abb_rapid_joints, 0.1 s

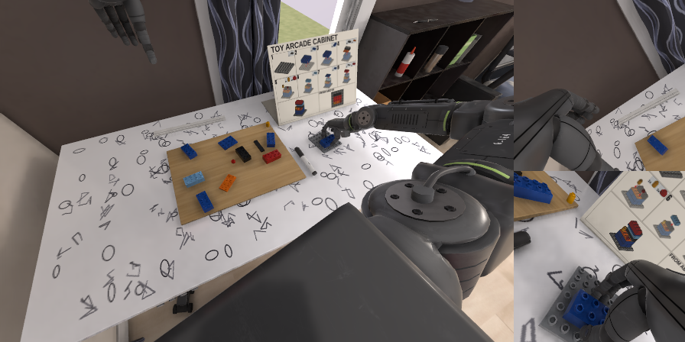R joints 61 95 -95 89 102 -19 -8, 407 -572 737, 1 3 -100, 100 -10 1, 30, tips 12 16 104, 19 57 106, 6 58 104, -8 35 47, -18 35 42. L joints 125 1 -99 68 91 -81 67, 563 -82 1120, 0 0 -100, -100 0 0, 81, tips 13 10 103, 18 -89 104, 3 -90 105, -11 -90 102, -24 -88 86. Torso joints 618. Base. Head -33 55. Camera 114 -42 1278, 48 -32 -82, -55 -84 0
T_ROB_R: MoveAbsJ [60.5,95.3,-94.8,89.2,101.7,-18.6,-8.1], vmax, fine, tool0;
T_ROB_R: g_MoveTo 29.6;
T_ROB_R: Set_thumb [11.6,15.6,104.5];
T_ROB_R: Set_index [19.0,57.4,105.6];
T_ROB_R: Set_middle [6.4,58.2,104.4];
T_ROB_R: Set_ring [-8.3,35.5,46.7];
T_ROB_R: Set_little [-18.2,35.0,42.5];
T_ROB_L: MoveAbsJ [124.9,0.7,-98.9,67.6,91.5,-81.0,66.9], vmax, fine, tool0;
T_ROB_L: g_MoveTo 80.6;
T_ROB_L: Set_thumb [12.6,10.3,103.3];
T_ROB_L: Set_index [17.7,-89.1,104.2];
T_ROB_L: Set_middle [3.4,-89.6,105.2];
T_ROB_L: Set_ring [-10.6,-90.1,102.1];
T_ROB_L: Set_little [-23.7,-87.9,85.7];
Set_torso [618.4];
Set_base [0.0,0.0,0.0];
Set_head [-33.2,54.6];

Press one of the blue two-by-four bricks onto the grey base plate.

T_ROB_R: MoveAbsJ [61.6,96.3,-93.5,89.6,102.4,-21.4,-11.6], vmax, fine, tool0;
T_ROB_R: g_MoveTo 32.2;
T_ROB_R: Set_thumb [11.7,15.5,104.5];
T_ROB_R: Set_index [17.9,59.9,105.6];
T_ROB_R: Set_middle [6.4,60.2,104.5];
T_ROB_R: Set_ring [-8.4,35.7,46.4];
T_ROB_R: Set_little [-17.9,35.1,42.5];
T_ROB_L: MoveAbsJ [124.9,0.9,-98.9,67.8,91.4,-81.0,67.0], vmax, fine, tool0;
